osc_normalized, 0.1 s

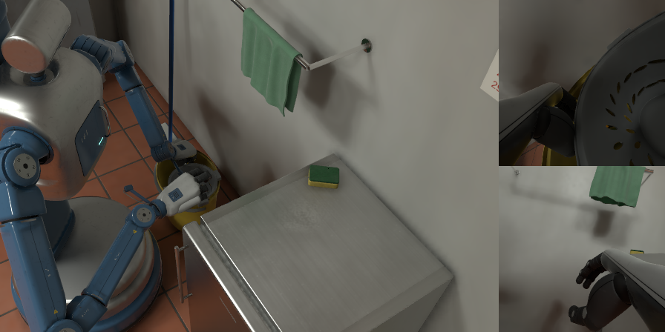R 461 114 696, 17 73 -67, 65 43 63, 52, tips 21 30 177, 34 103 178, 9 103 178, -14 57 94, -30 55 84. L 256 581 218, -16 18 -97, -52 -85 -7, 18, tips 22 -46 177, 33 -85 178, 9 -86 178, -14 -61 79, -31 -60 72. Camera 846 -1044 2176, -11 65 -75, 98 22 4

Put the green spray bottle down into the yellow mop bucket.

[0.000, 0.000, 0.000, 0.000, 0.000, 0.000, 0.24, 0.000, 0.000, 0.000, 0.000, 0.000, 0.000, 0.000, 0.000, 0.000, 0.000, 0.000, 0.000, 0.000, 0.000, 0.000, 0.000, 0.000, 0.000, 0.000, 0.000, 0.000, 0.93, -0.006, 0.069, 0.019, 0.006, -0.044, 0.013, 0.000, -0.028, 0.009, 0.000, 0.000, 0.000, 0.000, 0.000, 0.000]
